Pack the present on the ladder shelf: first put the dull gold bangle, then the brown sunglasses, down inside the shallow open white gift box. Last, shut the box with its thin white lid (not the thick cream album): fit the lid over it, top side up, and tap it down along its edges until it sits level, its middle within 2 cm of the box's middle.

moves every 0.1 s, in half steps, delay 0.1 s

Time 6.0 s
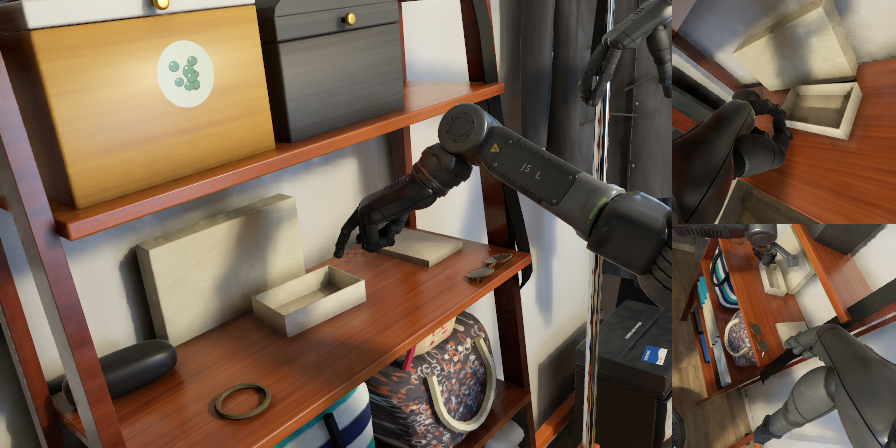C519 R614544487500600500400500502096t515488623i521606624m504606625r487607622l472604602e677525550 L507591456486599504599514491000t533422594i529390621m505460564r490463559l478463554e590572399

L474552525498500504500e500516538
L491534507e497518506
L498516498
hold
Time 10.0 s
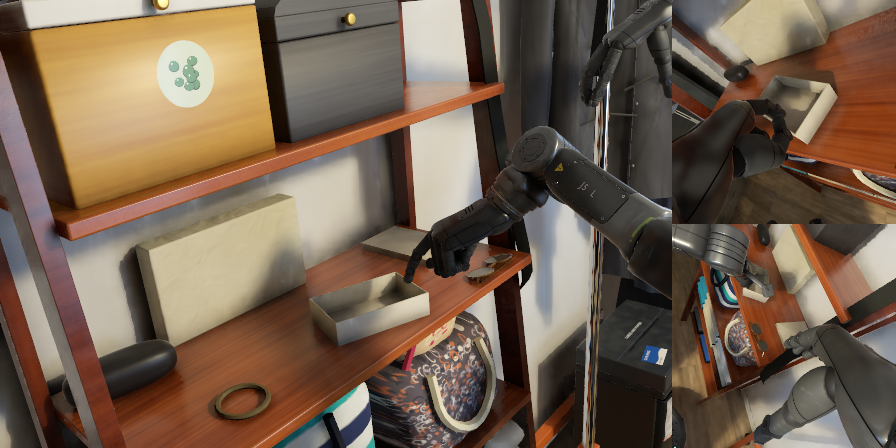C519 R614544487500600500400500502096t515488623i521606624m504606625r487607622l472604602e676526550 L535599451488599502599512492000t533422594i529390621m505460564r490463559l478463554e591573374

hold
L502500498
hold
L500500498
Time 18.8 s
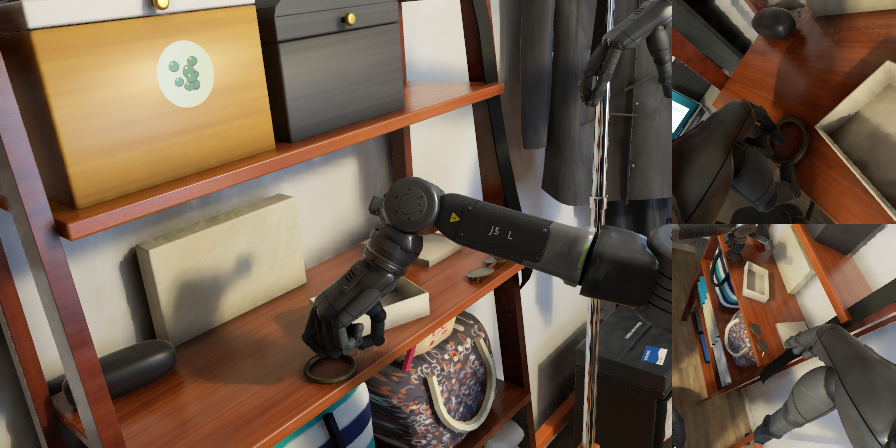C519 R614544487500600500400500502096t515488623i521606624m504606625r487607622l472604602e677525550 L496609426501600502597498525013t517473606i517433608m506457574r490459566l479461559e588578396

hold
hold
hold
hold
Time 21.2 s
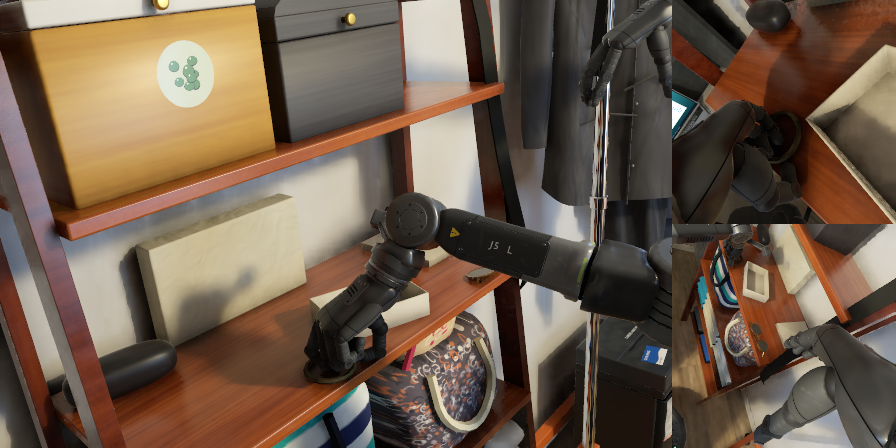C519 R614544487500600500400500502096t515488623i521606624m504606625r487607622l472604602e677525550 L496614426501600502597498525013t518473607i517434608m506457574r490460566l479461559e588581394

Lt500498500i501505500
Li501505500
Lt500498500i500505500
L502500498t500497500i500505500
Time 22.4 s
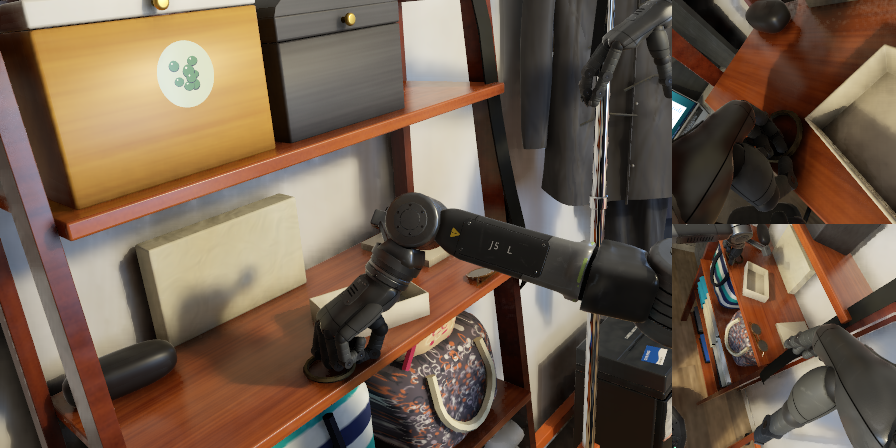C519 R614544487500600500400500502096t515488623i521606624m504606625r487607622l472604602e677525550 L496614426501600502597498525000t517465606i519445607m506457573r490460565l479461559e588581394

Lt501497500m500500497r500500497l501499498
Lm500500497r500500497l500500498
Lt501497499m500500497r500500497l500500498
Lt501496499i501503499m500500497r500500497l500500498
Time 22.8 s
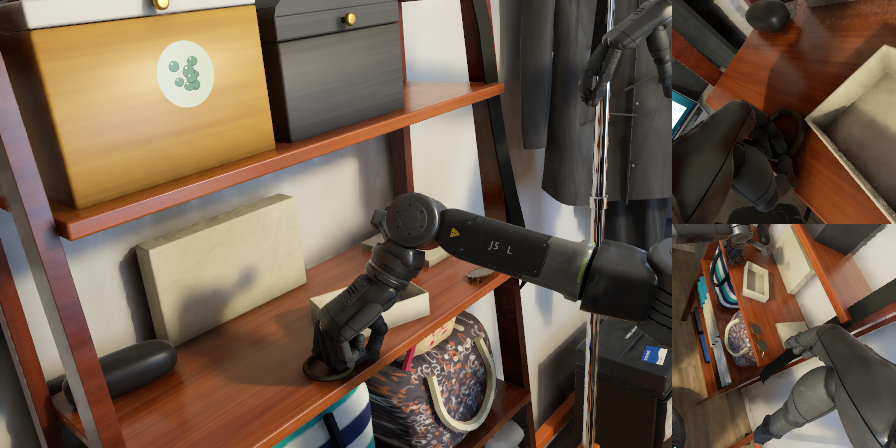C519 R614544487500600500400500502096t515488623i521606624m504606625r487607622l472604602e677525550 L496614426501600502597498525000t518464606i519446607m506457569r490460561l479460555e588581394

Lm500500497r500499498l500499498
hold
L502494498
L502488498498500500500t500497498i500504498m500499499r499499499l500499499
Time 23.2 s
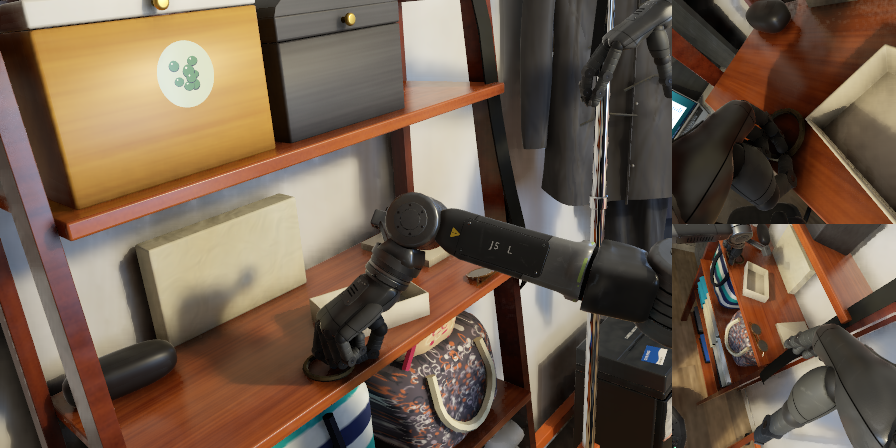C519 R614544487500600500400500502096t515488623i521606624m504606625r487607622l472604602e677525550 L496614426501600502597498526000t518464606i520446607m506457565r491459559l479460553e588581394

L502476500496500500500
L502466502496500502500
L507454513494502505500
L513446535489506507500
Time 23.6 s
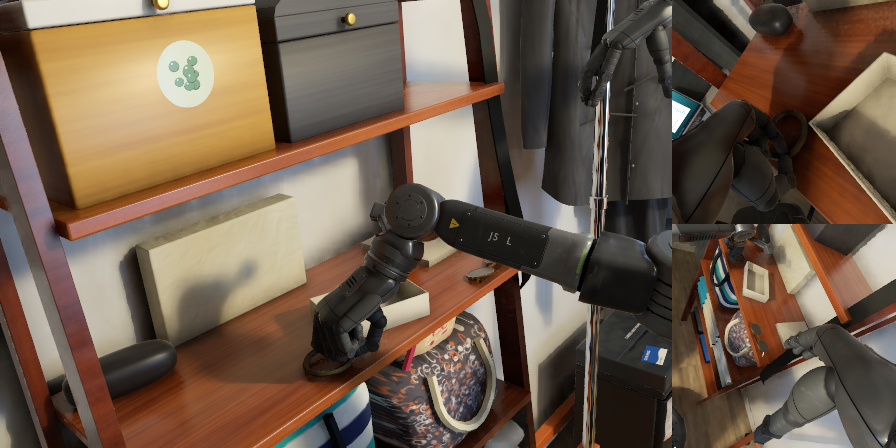C519 R614544487500600500400500502096t515488623i521606624m504606625r487607622l472604602e677525550 L496609426500600500597500525000t517464606i519446608m506456565r490459558l478459552e588578397

L524444562483512508500
L532462585481516510500
L537480597483516510500
L535492597485516509500
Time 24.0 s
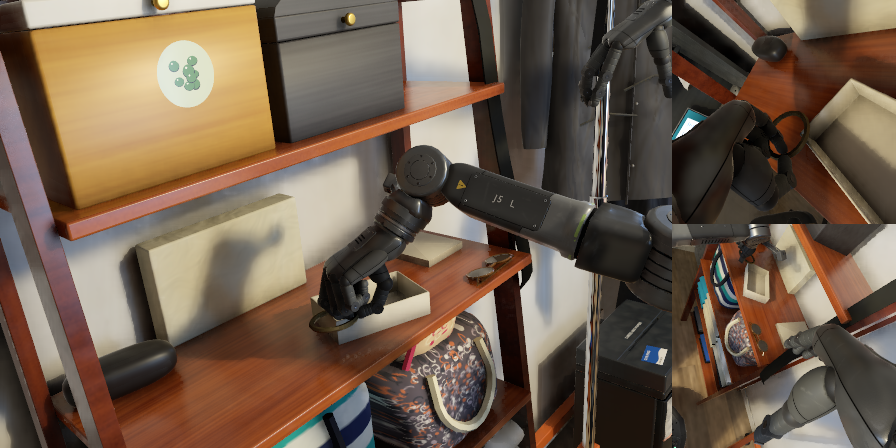C519 R614544487500600500400500502096t515488623i521606624m504606625r487607622l472604602e677525550 L500601440494599489598508517000t517464606i519446608m506456565r490459558l478459552e590574405

L530496582485514509500
L521502554485510511500
L513504527489504509500e503498514
L507504507
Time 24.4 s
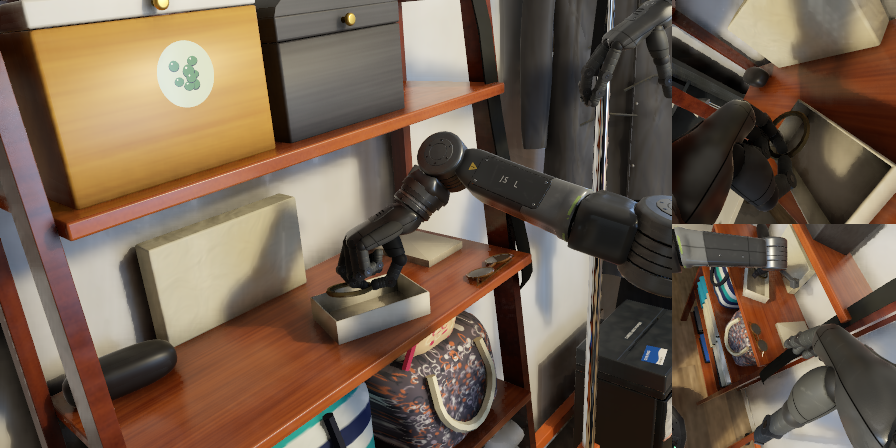C519 R614544487500600500400500502096t515488623i521606624m504606625r487607622l472604602e677525550 L505601454486597479598516507000t517464606i519446608m506456565r490459558l478459552e591574411

hold
L502498498500500500500
hold
hold
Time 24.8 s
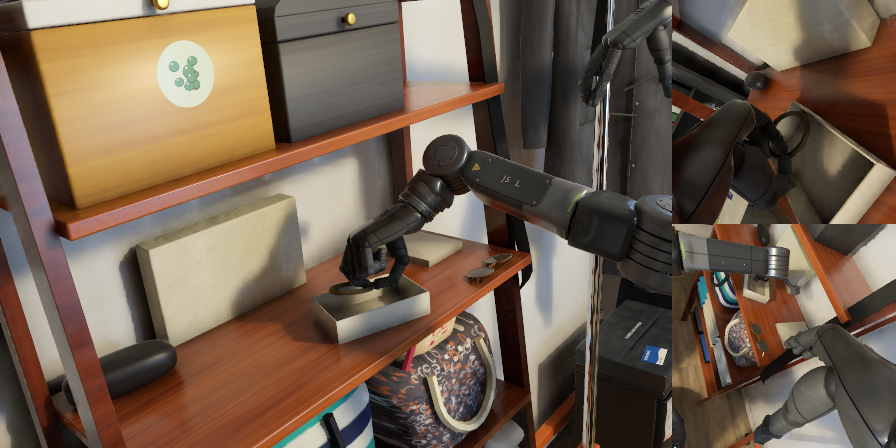C519 R614544487500600500400500502096t515488623i521606624m504606625r487607622l472604602e677525550 L505601455485596478598517507000t517464606i519446608m506456565r490459558l478459552e591574411

L506508495506498497500
L510520495511496493500
L508534495511496487500
L504538498507498485500
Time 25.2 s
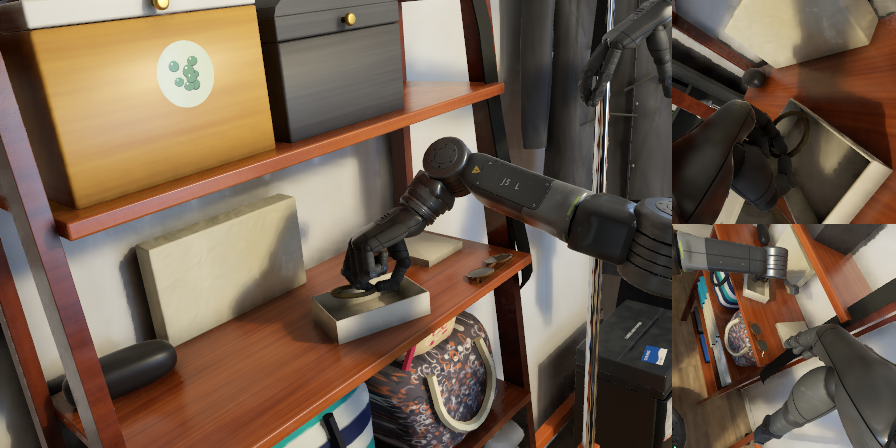C519 R614544487500600500400500502096t515488623i521606624m504606625r487607622l472604602e677525550 L507604455488598482599514509000t517464606i519446608m506456565r490459558l478459552e591576409

L502538500503498488500
L502530498
L502520498500500496500
L502506496
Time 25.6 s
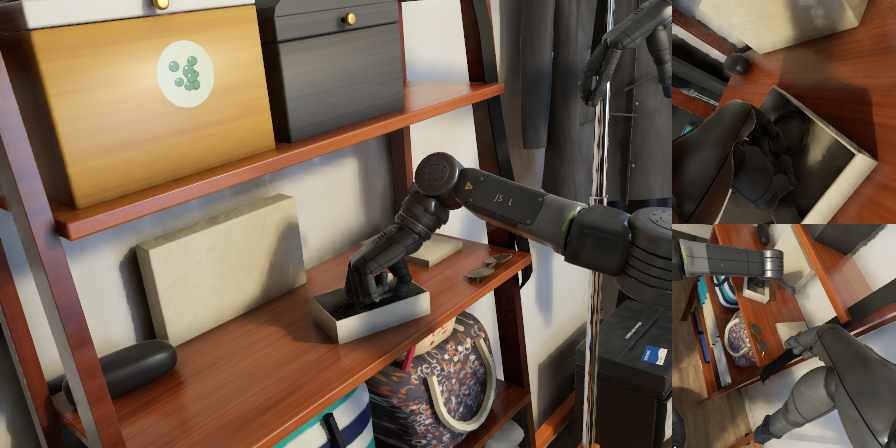C519 R614544487500600500400500502096t515488623i521606624m504606625r487607622l472604602e677525550 L507611455495599484599506511000t517464606i519446608m506456565r490459558l478459552e590578411

hold
hold
Lt501497499r500499499
Lt500499500i500501500r500499500
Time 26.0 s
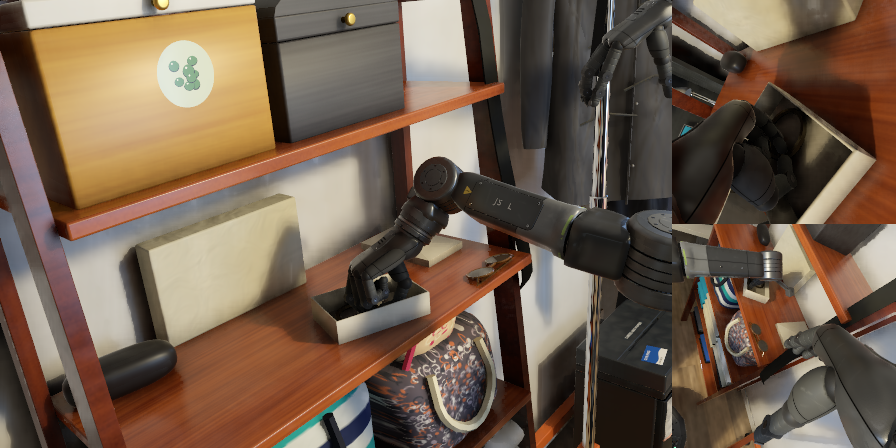C519 R614544487500600500400500502096t515488623i521606624m504606625r487607622l472604602e677525550 L507612455496599483599505510000t517464606i519446608m506456565r490459558l478459552e590579412

Lt500501500i500499500r500501500
Lr500501500
Lt500502500i500498500
Lt500504500i499495500m500500502r500500501l500501501
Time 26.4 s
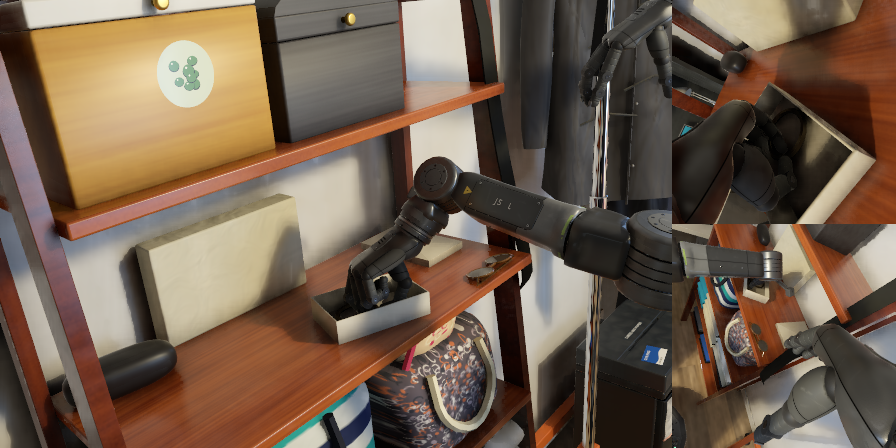C519 R614544487500600500400500502096t515488623i521606624m504606625r487607622l472604602e677525550 L507612455496599483599506510000t517465606i519445608m506456565r490459558l478459552e590579412

Lt500506500i499492500m500499504r500502503l501502503
Lt500503500i499493500m500500504r500501506l501503503
Lm500500504l500501505
Ll500500504
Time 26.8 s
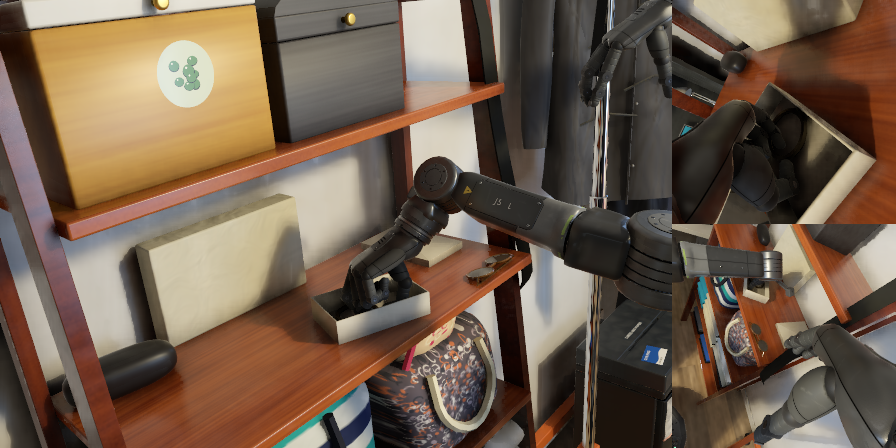C519 R614544487500600500400500502096t515488623i521606624m504606625r487607622l472604602e677525550 L507612455496599483599506510008t517470606i518438608m506455568r490461561l479461555e590579412

L502496498m500500502r500500502
L504478500m500500502r500500502l501500502
L508458501500502500500m500500502
L527440511498512500500m500500502l500500501
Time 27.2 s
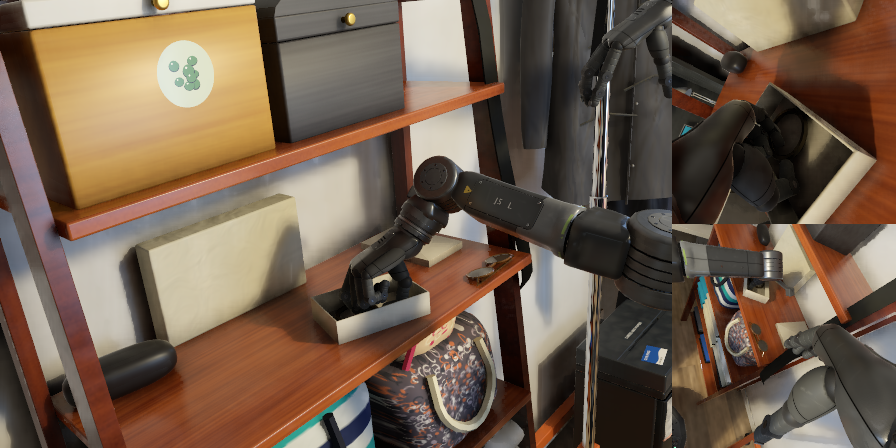C519 R614544487500600500400500502096t515488623i521606624m504606625r487607622l472604602e677525550 L507611455496599483599505510008t517469606i518437608m506456571r490460565l479461559e591578412

L546440524498520498500m500500502r500500501
Re502500500 L566454536498528498500e500466462
L577478545498534496500e500468458
L585494548496538496500m500501501e498480460
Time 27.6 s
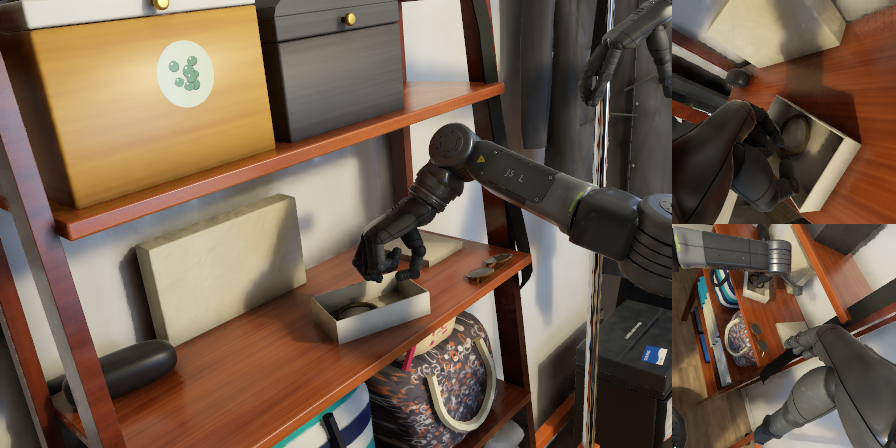C519 R614544487500600500400500502096t515488623i521606624m504606625r487607622l472604602e677525550 L515600460495598483600505498008t517469606i518436608m506456573r490460566l478461560e591572408

L587498550498538496500e499486468
L585500550498538496500m500500501e502480480
L581498551498536496500e507474487
L583500550496536496500
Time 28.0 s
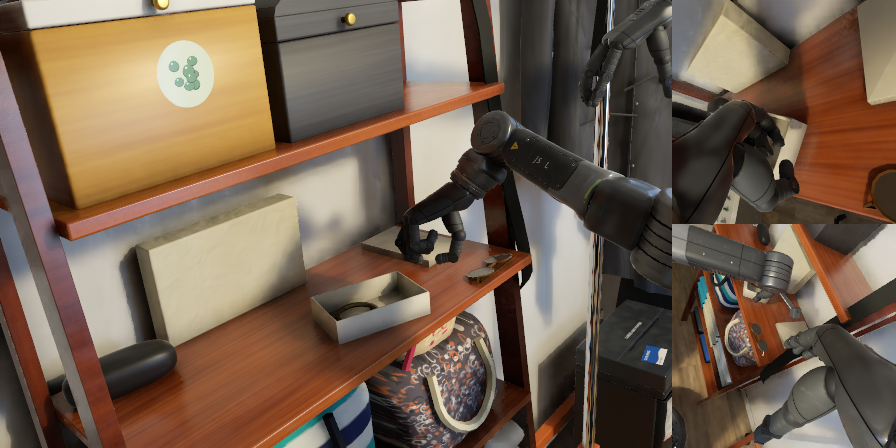C519 R614544487500600500400500502096t515488623i521606624m504606625r487607622l472604602e677525550 L532599470492598482596503472008t517469606i518437608m506457574r490460566l478461560e591568401

L583498550498538498500
L583502550498538498500e508478501
L579504547498534498500e511474505
L566512540496528498500
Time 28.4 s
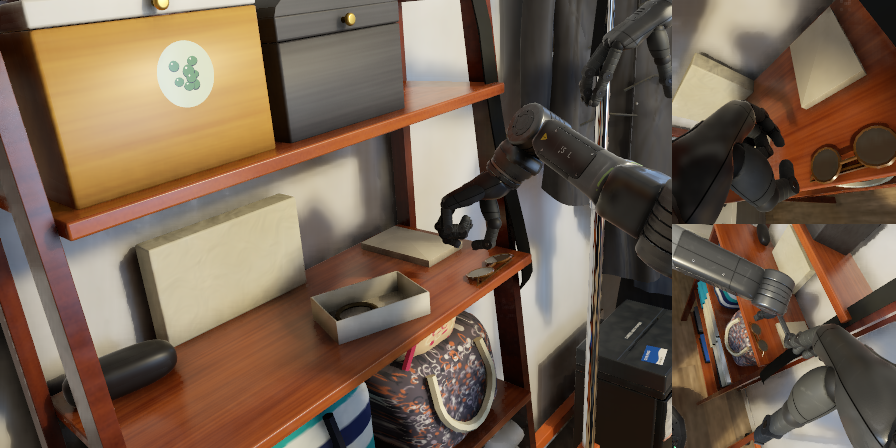C519 R614544487500600500400500502096t515488623i521606624m504606625r487607622l472604602e677525550 L550600482487598482584501446008t517469606i518436608m506456574r490460566l478461560e593563400

L547520528496520498500
L523518512498512498500
L508508503
hold
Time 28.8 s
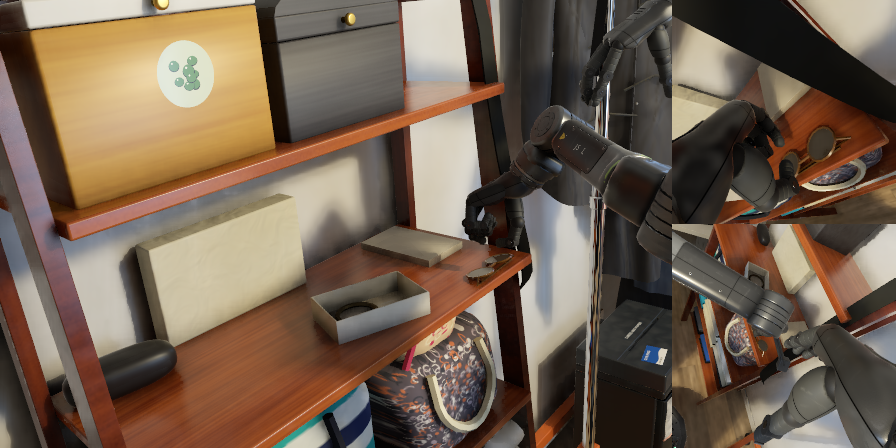C519 R614544487500600500400500502096t515488623i521606624m504606625r487607622l472604602e677525549 L558603487486597481577499436008t517469606i518436608m506456574r490460566l478461560e593564402

hold
hold
Lt501501501i500499502
Lt501505507i498492510
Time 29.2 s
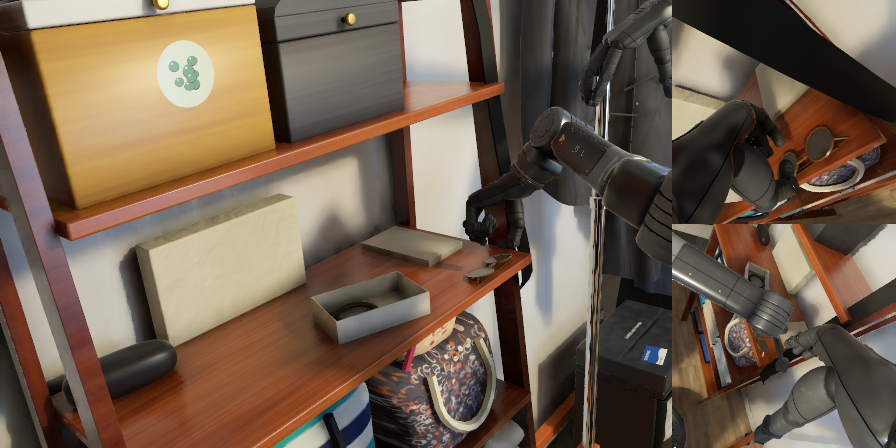C519 R614544487500600500400500502096t515488623i521606624m504606625r487607622l472604602e677525549 L558603487486597482576499435008t517469606i518436608m506456574r490460566l478461560e593564401

Lt501518517i497477517
Lt499534517i498468514
Lt498535509i500469505
Lt498524500
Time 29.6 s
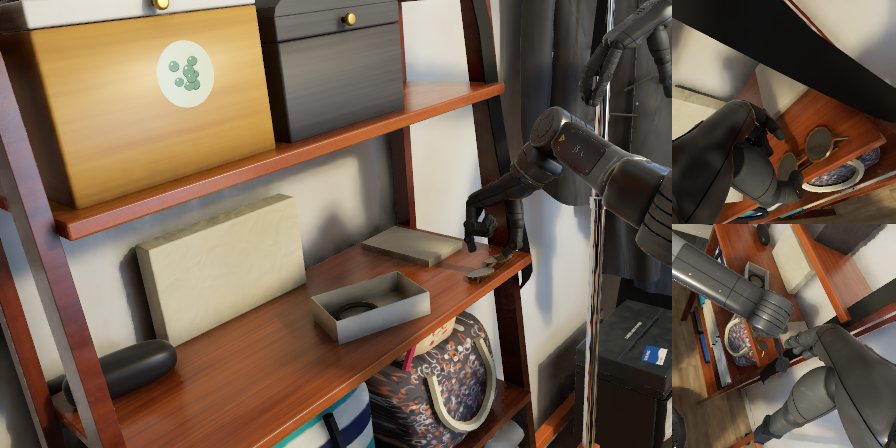C519 R614544487500600500400500502096t515488623i521606624m504606625r487607622l472604602e677525549 L558603487486597482576499435048t518495625i515407626m506456575r490460566l478461560e593564401

Lt498511498i500492498
hold
hold
hold
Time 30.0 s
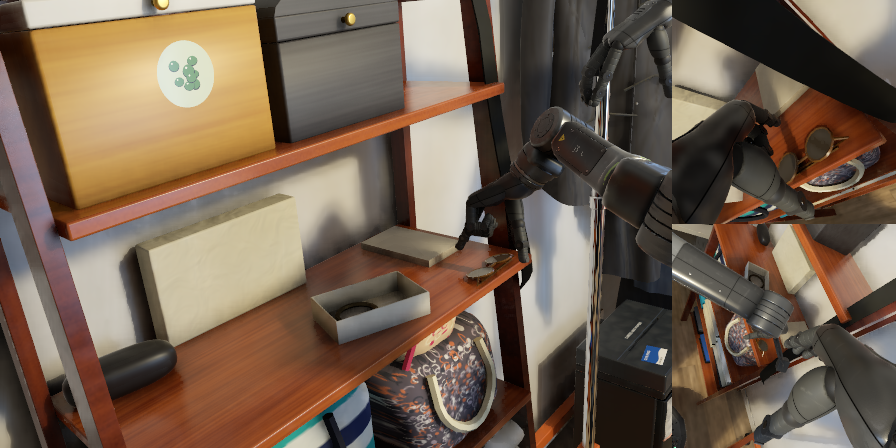C519 R614544487500600500400500502096t515488623i521606624m504606625r487607622l472604602e677525549 L558603487486597482576499435071t515512623i515395624m506456575r490460566l478461560e593564401

L503506494t500495501i500505501
L505512489t500490501i500511501
L503518492t500485501i500512501
L501518494t500487500i500509499
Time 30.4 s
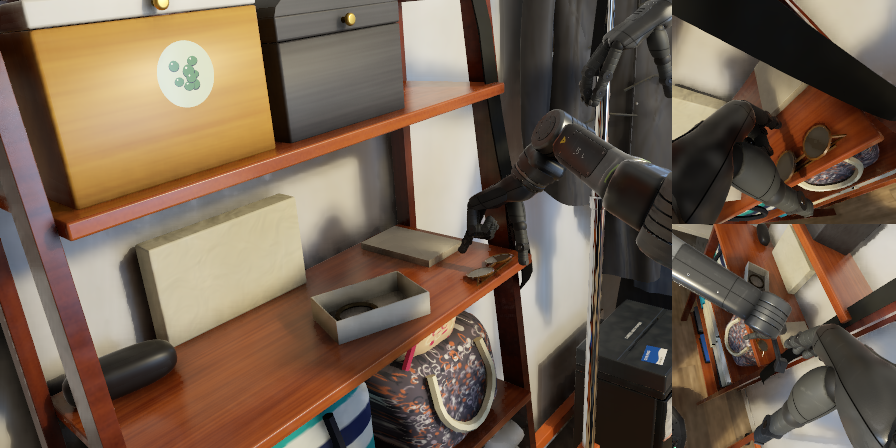C519 R614544487500600500400500502096t515488623i521606624m504606625r487607622l472604602e677525549 L558605486486597482576499435063t515507624i515401626m506456575r490460566l478461560e592564401

L502520498t500488500i500510500
L500520498t500487500i500512500
L500512498t500493500i500512500
Lt500495500i500504500
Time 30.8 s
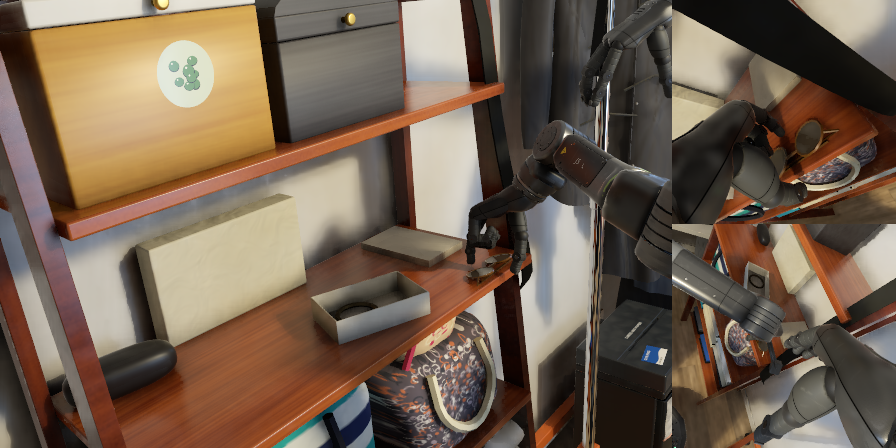C519 R614544487500600500400500502096t515488623i521606624m504606625r487607622l472604602e677525549 L558609486486597482576499435040t515490624i515415626m506456575r490460566l478461560e591566400

Lt500497500i500504500
hold
Lt500499500i501504500
Lt500491499i501512499m500500498r500499498l501500498
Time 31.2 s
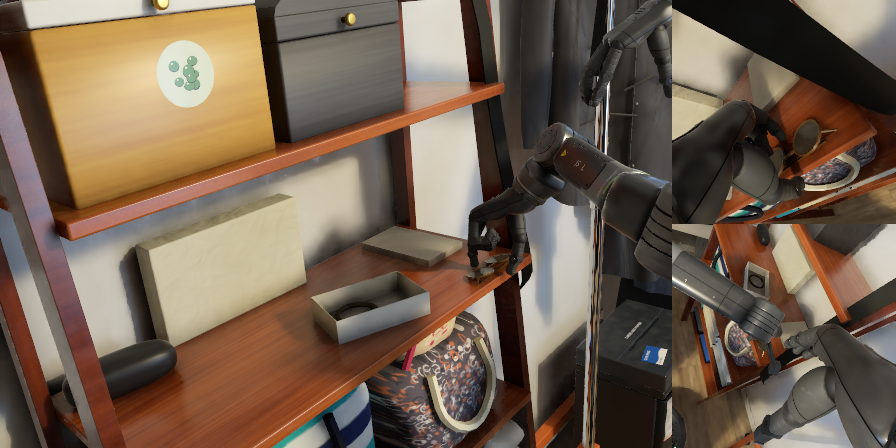C519 R614544487500600500400500502096t515488623i521606624m504606625r487607622l472604602e677525549 L558609486486597482576499435031t515485624i515421625m506456575r490460566l478461560e591567400

Lt500490499i501513499m500500497r500500497l501500497
Lt501488498i502514498m500500497r500500497
Lt500489498i501512498m500500497r500500497l501500497
Lt501491498i501510498m500500497r500500497
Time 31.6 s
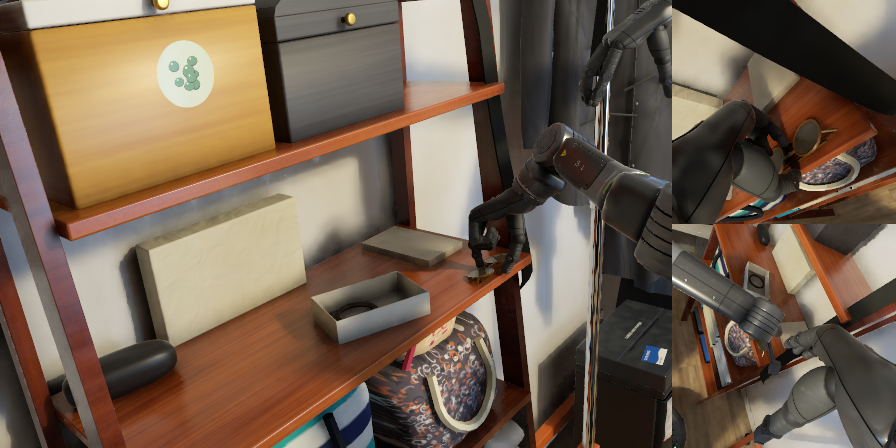C519 R614544487500600500400500502096t515488623i521606624m504606625r487607622l472604602e677525549 L558609486486597482576499435013t516474623i516434624m506456571r490460563l479461557e591567400

Lt500493499i500507499m500500497r500500497l501499498
Lt500495499i500505499m500500497r500500497l500500498
Lt500495500i500504500m500500497l500500498
Lt499504503i498492503m500500506r500500506l500501505
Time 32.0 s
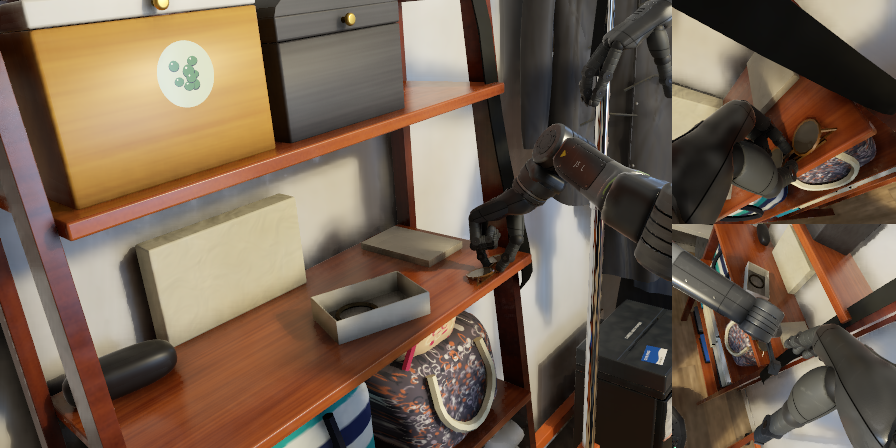C519 R614544487500600500400500502096t515488623i521606624m504606625r487607622l472604602e677525549 L558609486486597482576499435001t516465622i516443623m507456567r490460560l479461554e591567400

Lt499503503l500500506
Lt499501502
Lt500499500i500501500
L498502498t501494498i501508498m500500499r500499499l500500499
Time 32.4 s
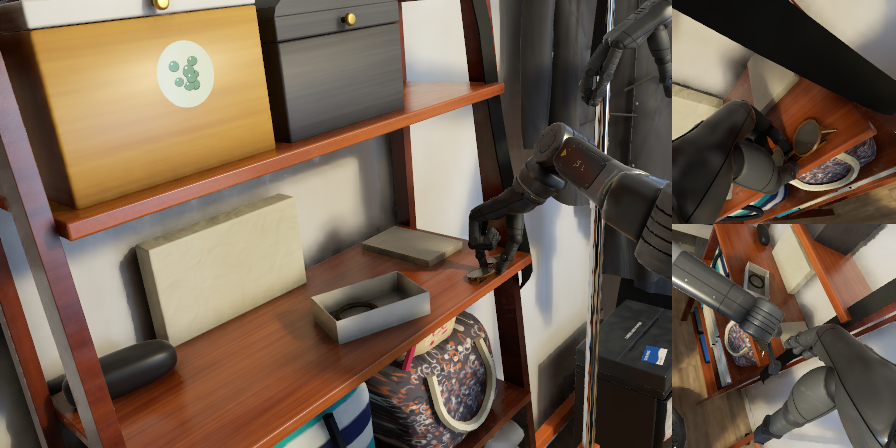C519 R614544487500600500400500502096t515488623i521606624m504606625r487607622l472604602e677525549 L559609486486597482576499435006t515467624i515436625m507456574r490460566l479461559e591567400

L498504498t501491497i502512497m500500497r500500497l500500497
Lt501491497i502511497
Li501507498m500500497r500500497l501500497
Lt501495499i501507498m500500497r500500497
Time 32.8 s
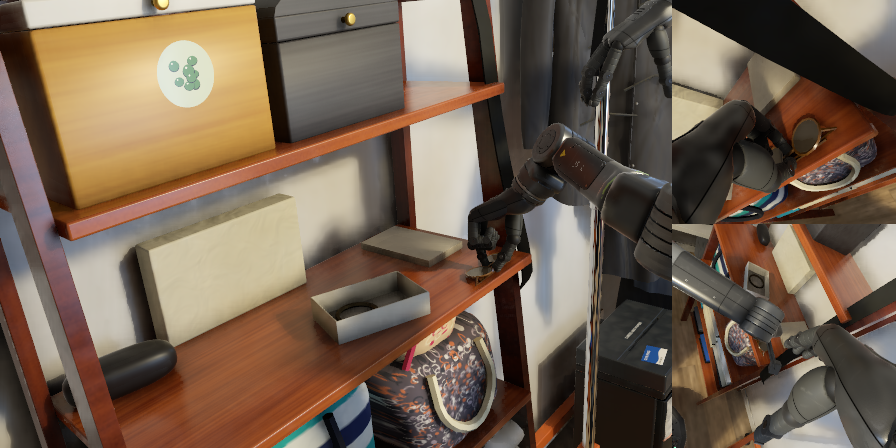C519 R614544487500600500400500502096t515488623i521606624m504606625r487607622l472604602e677525549 L558609486486597482576499435000t515461622i516443624m507456571r490460563l479461557e591567400

Lt501494498i501508497m500500497r500500497l501499498
Lm500500497r500500497l500499498
Lt501493498m500500497r500500497l500500498
Lm500500497l500500498
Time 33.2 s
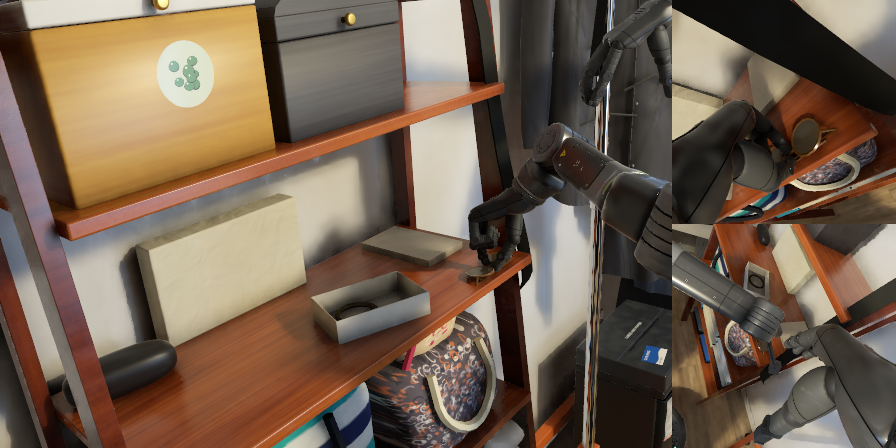C519 R614544487500600500400500502096t515488623i521606624m504606625r487607622l472604602e677525549 L558609486486597482576499435000t515461622i516444624m507456568r491460560l479460554e591567400

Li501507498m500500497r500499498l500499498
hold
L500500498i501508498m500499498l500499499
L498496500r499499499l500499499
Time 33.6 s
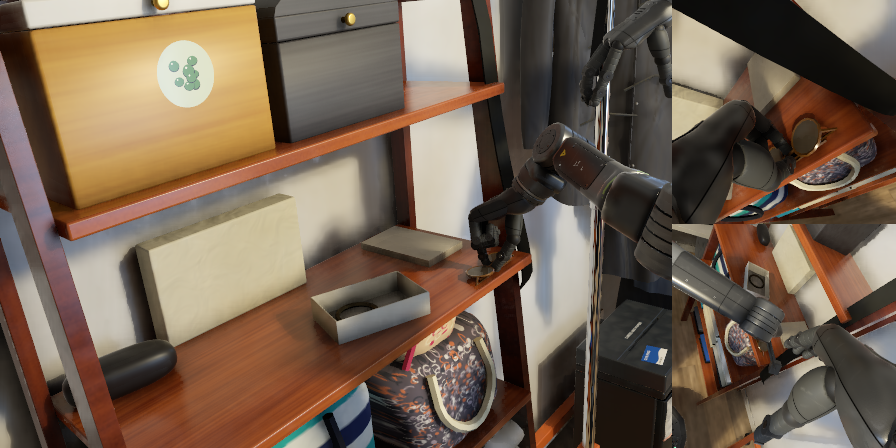C519 R614544487500600500400500502096t515488623i521606624m504606625r487607622l472604602e677525549 L558609486486597482576499435000t515460622i516444624m507456564r491459557l479459552e591567400

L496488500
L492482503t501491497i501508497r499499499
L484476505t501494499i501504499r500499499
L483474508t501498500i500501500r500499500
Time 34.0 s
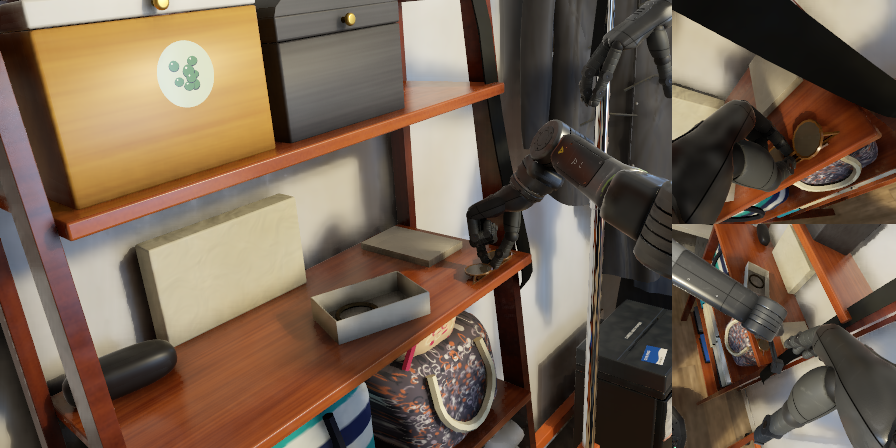C519 R614544487500600500400500502096t515488623i521606624m504606625r487607622l472604602e677525549 L557607487486597481576499435000t515461623i516445624m507455563r490458556l478458551e592566402

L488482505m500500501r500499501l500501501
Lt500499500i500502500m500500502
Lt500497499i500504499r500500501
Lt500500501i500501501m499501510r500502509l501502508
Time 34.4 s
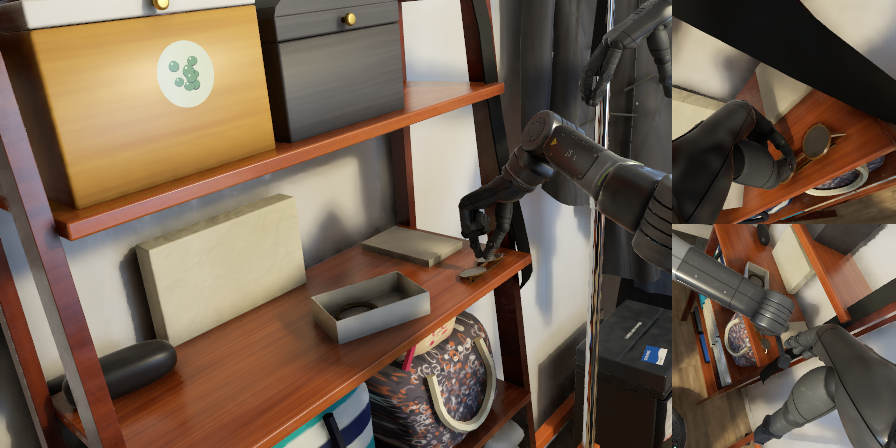C519 R614544487500600500400500502096t515488623i521606624m504606625r487607622l472604602e677525549 L555604488486597481576499435000t515459623i516446624m507455564r490457557l478459552e592566403

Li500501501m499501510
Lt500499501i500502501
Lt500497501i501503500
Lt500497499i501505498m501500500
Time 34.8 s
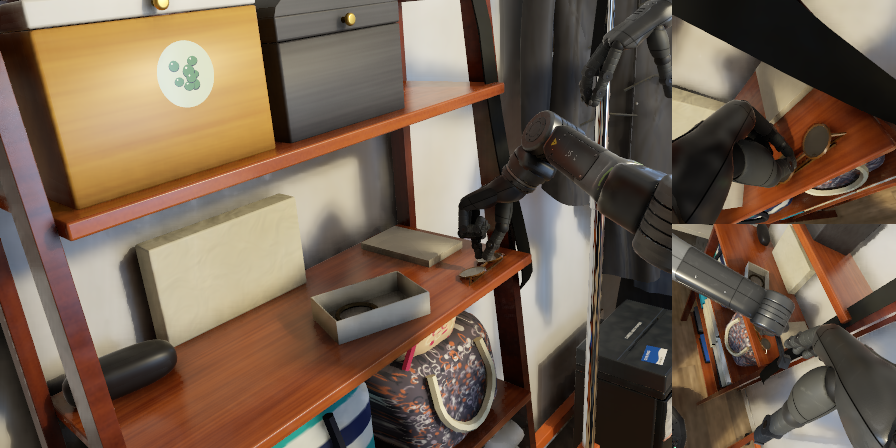C519 R614544487500600500400500502096t515488623i521606624m504606625r487607622l472604602e677525549 L555604488486597482576499435000t515460624i516446626m506456574r490460566l479461560e592566403

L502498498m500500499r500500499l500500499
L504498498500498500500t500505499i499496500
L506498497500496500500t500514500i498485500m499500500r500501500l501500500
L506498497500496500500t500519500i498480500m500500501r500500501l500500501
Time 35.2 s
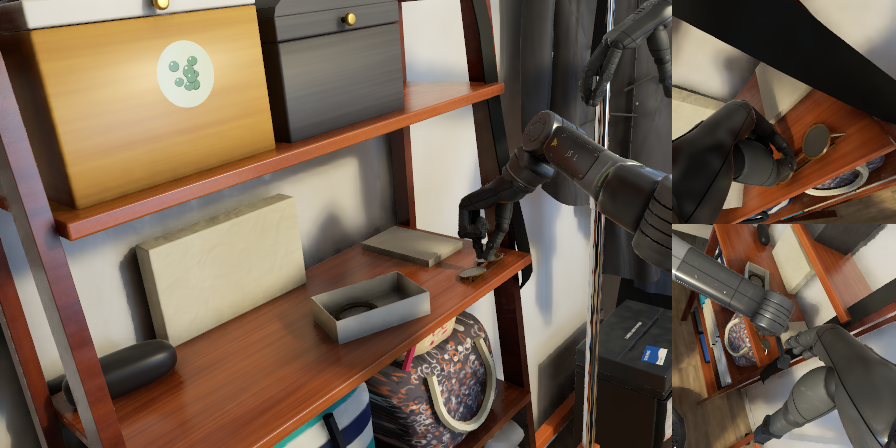C519 R614544487500600500400500502096t515488623i521606624m504606625r487607622l472604602e677525549 L555604488486597481577499436000t515462624i516446625m506456574r490460565l479461559e592565403

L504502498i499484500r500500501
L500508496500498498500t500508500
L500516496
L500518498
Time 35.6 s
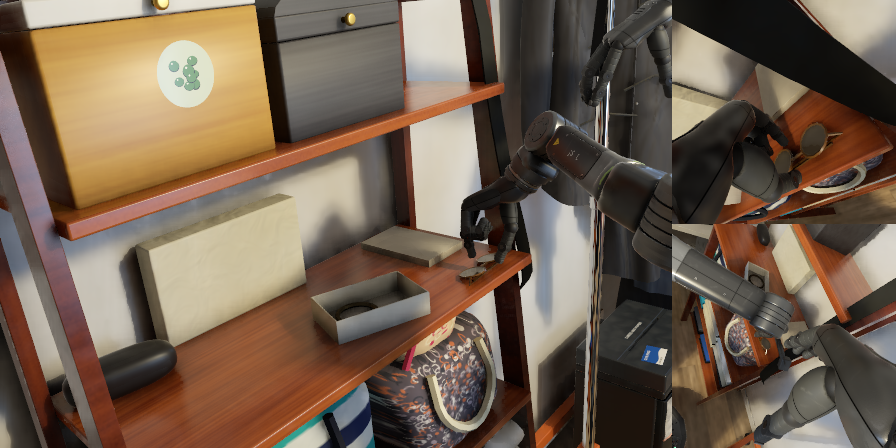C519 R614544487500600500400500502096t515488623i521606624m504606625r487607622l472604602e677525549 L556605488487597481578498437021t515478624i515428625m506456575r490460566l478461560e592566403

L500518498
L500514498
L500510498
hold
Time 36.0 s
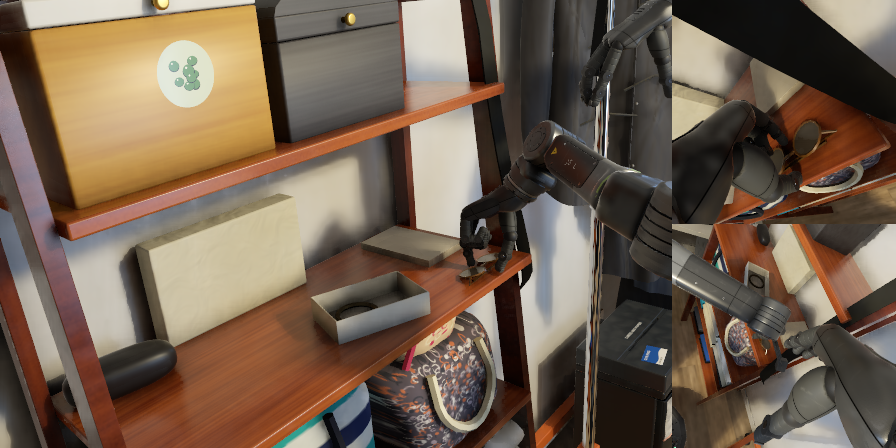C519 R614544487500600500400500502096t515488623i521606624m504606625r487607622l472604602e677525549 L556609488487597481578498438022t515479624i515428625m506456575r490460566l478461560e591568403

L502504498500500500500
hold
hold
Lt500495500i500504500
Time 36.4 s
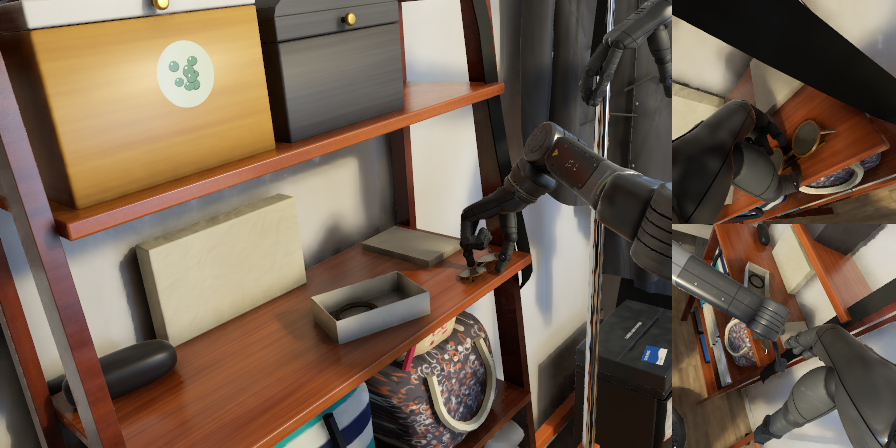C519 R614544487500600500400500502096t515488623i521606624m504606625r487607622l472604602e677525549 L556609488487597481578499438022t515479624i515428625m506456575r490460566l478461560e591568403

Li500505500
Lt500495500
Lt501495500i501506500
Li501507500
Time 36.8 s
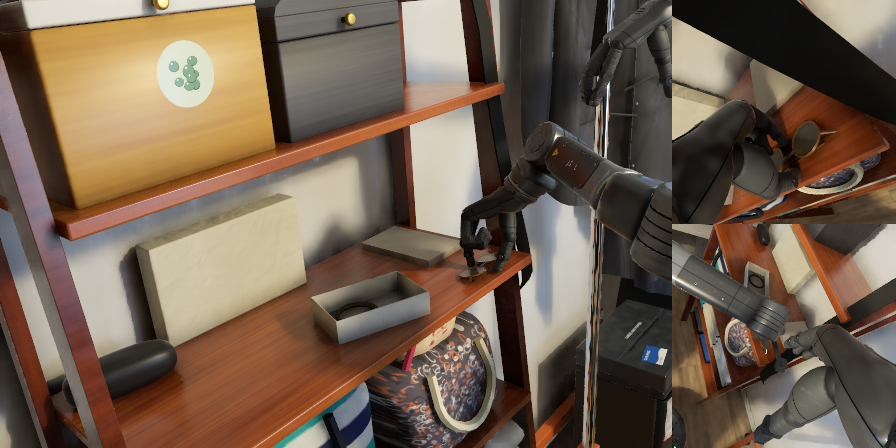C519 R614544487500600500400500502096t515488623i521606624m504606625r487607622l472604602e677525549 L556609488487597481578499438017t514475624i514429626m506456574r490460566l478461560e591568403

Lt501496500
Lt500496500i501508499
Lt500496500i501509499
Lt500496500i501509499
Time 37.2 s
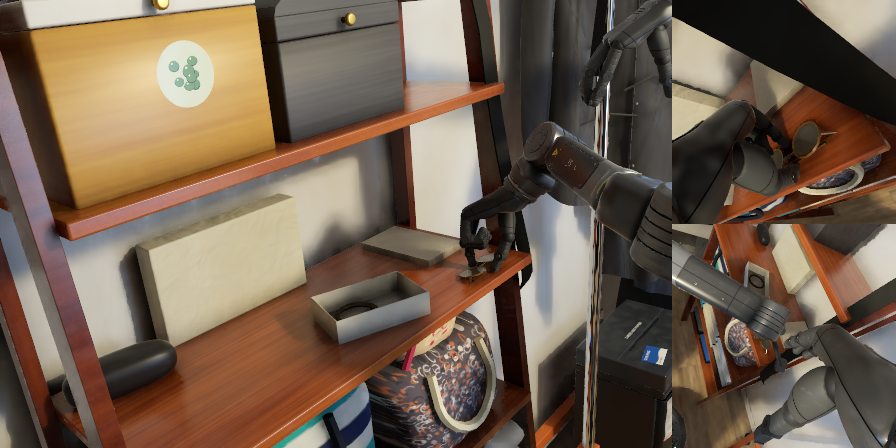C519 R614544487500600500400500502096t515488623i521606624m504606625r487607622l472604602e677525549 L556609488486597482578499438010t515470624i515433626m506456574r490460566l478461560e591568403

Lt500496500
Lt500496500i501506500
Lt500495500i501506500
Lt500495500i501506500
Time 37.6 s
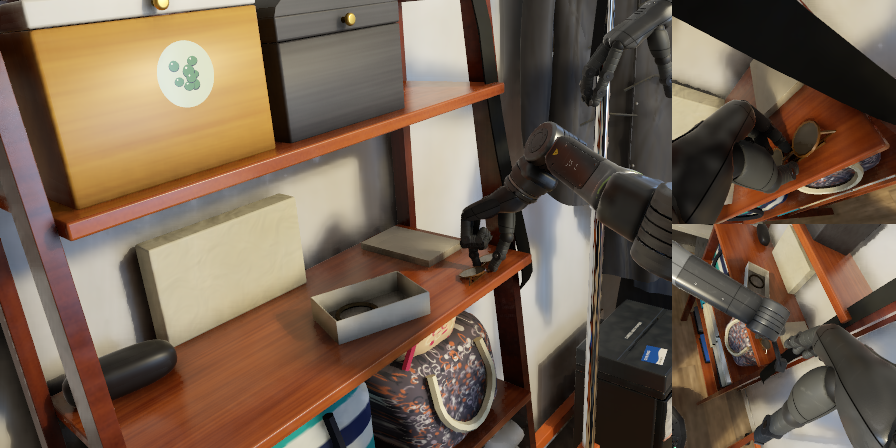C519 R614544487500600500400500502096t515488623i521606624m504606625r487607622l472604602e677525549 L556609488487597481578499438004t515467625i515439626m506456574r490460566l478461560e591568403

Lt500495500i501508499
Lt500500499
L502504496502500502500t501495498i502508497m500500499r500500499l501500499
L502504496505500508500t501491496i502513495m500500497r500500497l501500497
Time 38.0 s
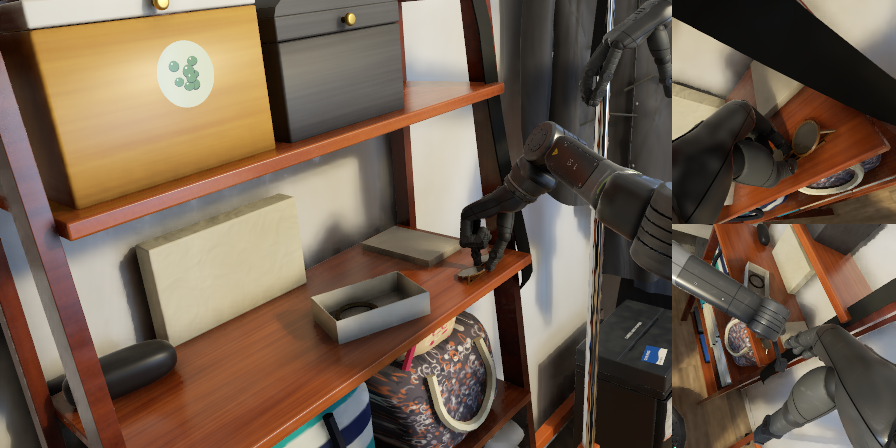C519 R614544487500600500400500502096t515488623i521606624m504606625r487607622l472604602e677525549 L556609488486597482578499438000t515463625i516442627m506456574r490460566l478461560e591568402

L502502496505500508500t502487496i503514494
L502502496m500500497r500500497l501500497
Lm500500497r500500497l501500497
Lt501488496i501511496m500500497
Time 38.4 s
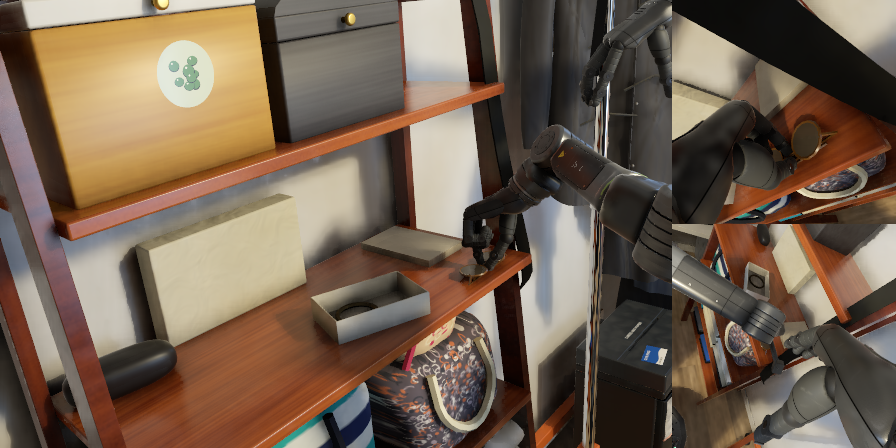C519 R614544487500600500400500502096t515488623i521606624m504606625r487607622l472604602e677525549 L556609488483597484578504438000t515461624i518446625m506456571r490460563l479461556e591568401

Lm500500497r500500497l500500498
Lm500500497r500500497l500500498
hold
Lm500500497r500499497l500499498
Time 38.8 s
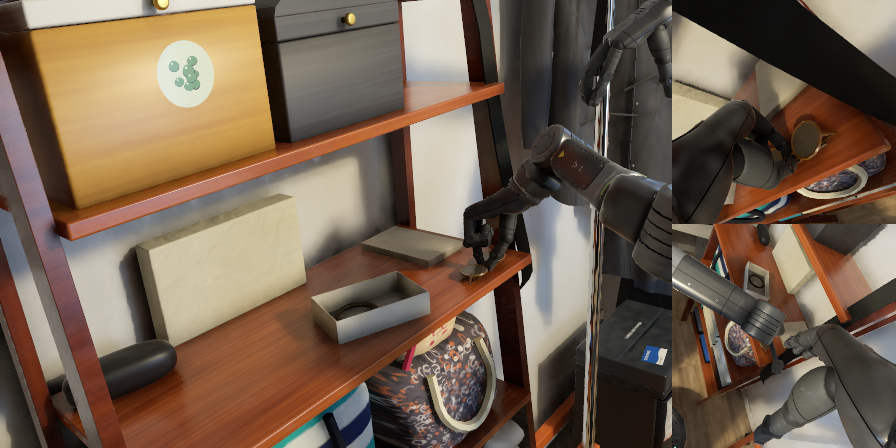C519 R614544487500600500400500502096t515488623i521606624m504606625r487607622l472604602e677525549 L556609488483597484578504438000t515461624i517446625m506456567r490460559l479461554e591568401

hold
Lm500500497
hold
Lt501491497i501508497m500499498r500499499l500499499
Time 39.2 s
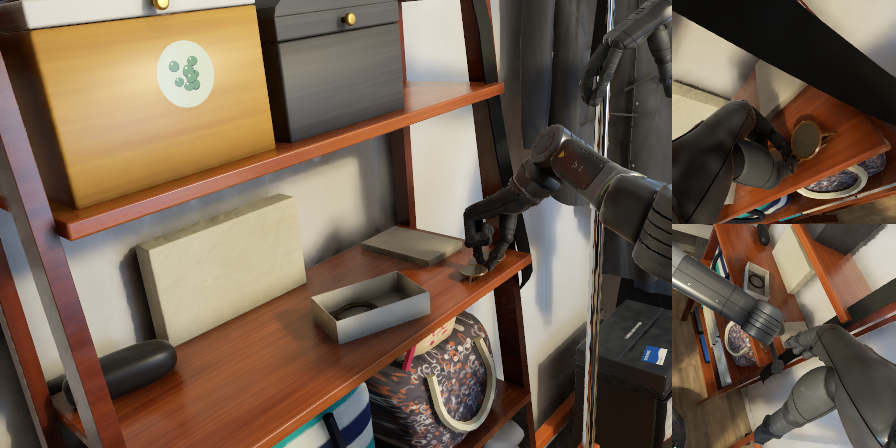C519 R614544487500600500400500502096t515488623i521606624m504606625r487607622l472604602e677525549 L556609488483597484578504438000t515461624i517446625m506456565r490459557l479460552e591568401

L500504498t501494498i501506498
L502506498t501495499i501504499r499498500l500499500
L504506496t501496499i501503499m500500502
L505506493t501497499m500501503r500500502l500500502
